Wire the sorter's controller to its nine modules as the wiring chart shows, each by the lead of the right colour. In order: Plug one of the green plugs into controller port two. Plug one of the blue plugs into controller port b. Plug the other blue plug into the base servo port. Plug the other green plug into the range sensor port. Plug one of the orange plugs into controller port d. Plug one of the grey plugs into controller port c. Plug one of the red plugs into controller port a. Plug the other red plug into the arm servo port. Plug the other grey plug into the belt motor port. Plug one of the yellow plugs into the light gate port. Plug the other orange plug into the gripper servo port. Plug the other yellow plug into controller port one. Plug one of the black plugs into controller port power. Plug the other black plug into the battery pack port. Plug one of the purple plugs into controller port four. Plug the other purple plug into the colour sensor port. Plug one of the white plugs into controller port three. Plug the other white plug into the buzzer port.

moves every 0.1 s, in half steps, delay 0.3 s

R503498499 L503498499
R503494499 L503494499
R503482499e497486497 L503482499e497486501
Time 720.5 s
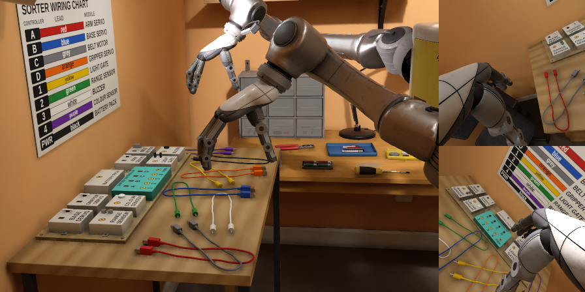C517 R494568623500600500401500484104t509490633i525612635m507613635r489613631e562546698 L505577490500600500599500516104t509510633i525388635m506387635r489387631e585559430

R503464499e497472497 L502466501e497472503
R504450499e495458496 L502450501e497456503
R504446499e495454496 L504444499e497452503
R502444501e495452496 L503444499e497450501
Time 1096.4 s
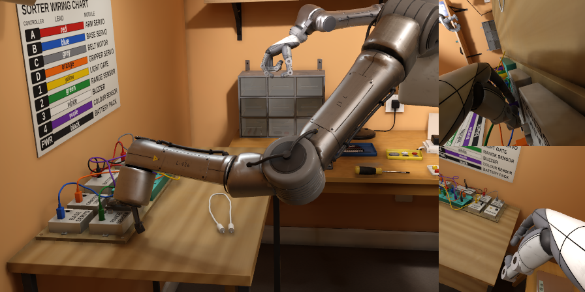C517 R545575698493594467402500521010t517532622i518569623m507547581r489543571e662528724 L431624563427544553442503419000t518461623i519440624m507451567r489453560e530582484

Lt502480491i503519489
Lt500496499i500504499
Lt500501500i500499500
Li499499500
Lt500501500i500498500
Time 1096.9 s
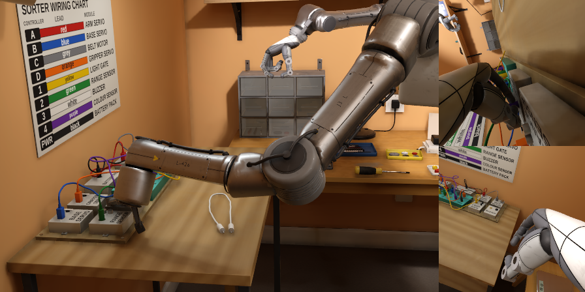C517 R545575698493594467402500521010t517532622i518569623m507547581r489543571e662528724 L431624563427544553442503419000t518461623i520440624m507451567r489453560e530582484

Lt500501500
Lt499505501i499495501
Lt499509501i499490501m500501505r500502504
Lt498510501i498489501m500501506r500503507
Lt499510501i499491500m500500506r500502508
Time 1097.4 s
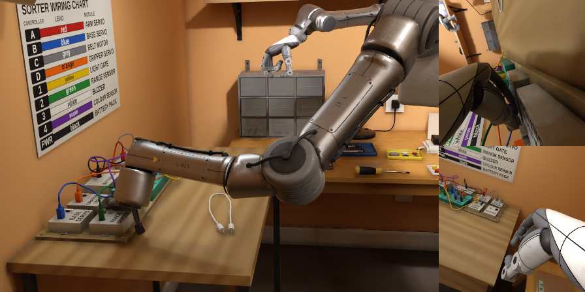C517 R545575698493594467402500521010t517532622i518569623m507547581r489543571e662528724 L431625563428544553442503419001t518462622i519438623m507451567r489453560e530583484

L499506497i500497500m500500506r500501506
Lt499506501i500502500m500500506r500500504
Li500501500m499501505r500500503
Lt500500501i500503500
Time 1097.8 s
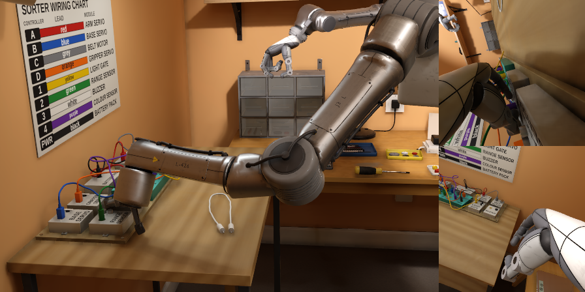C517 R545575698493594467402500521010t517532622i518569623m507547581r489543571e662528724 L431625563428544553442503419013t517469622i518427624m507452574r489456568e530583484

Lt500492499i501509497m500501500r500500499
Lt501484496i503516493m500500497r500500497
L506498494t502480494i504519491m500500496
L519484487t501485495i502510496r500500497
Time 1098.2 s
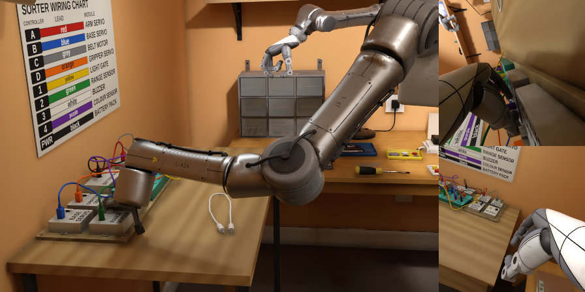C517 R545575698493594467402500521010t517532622i518569623m507547581r489543571e662528724 L431625563428544553442503419013t516470622i518428624m506453579r489456571e530583484

L527464481497496495500t500493499i500506499m500500497r500500497
L528444484489484484500t500499500i499501501m500500497r500500497
L521436492481472473500t498508504i498492505m500500503r500500502
L513436500482466465500t498511502i498489503m500500503r500500506
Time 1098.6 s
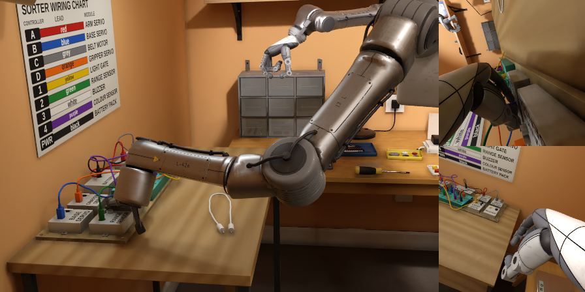C517 R544576698493594467402500521010t517532622i518569623m507547581r489543571e662528724 L432624561428545553442503418000t518459620i520440620m507453575r489456567e531582482

L510438503483464461500
L509440499486462460500t499505500i499495500m500500502r500500503
L511440493488462458500m500500502
L512440489491460457500m500500502
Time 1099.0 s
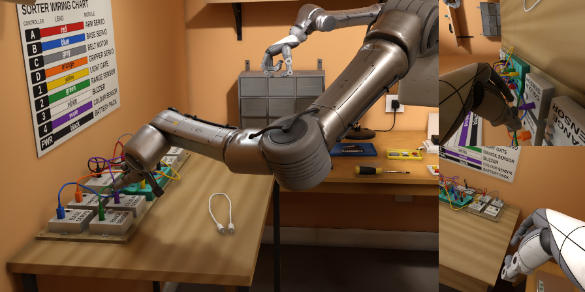C517 R545575698493594467402500521010t517532622i518569623m507547581r489543571e662527724 L436612559431565532460502408005t517465622i518433623m507453577r489457570e530569470

L511442487493460456500m500500502
L511448485496462454500
L512448483500462456500
L513450481502462454500
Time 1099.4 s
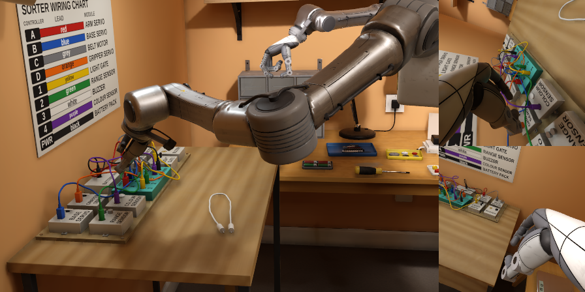C517 R545575698493594467402500521010t517532622i518569623m507547581r489543571e662527724 L439601557447585508487502401010t517468622i518430623m507453579r489457572e524557468

L512450477504462455500
L512452475508462456500
L513452473512462458500
L516454471514462456500
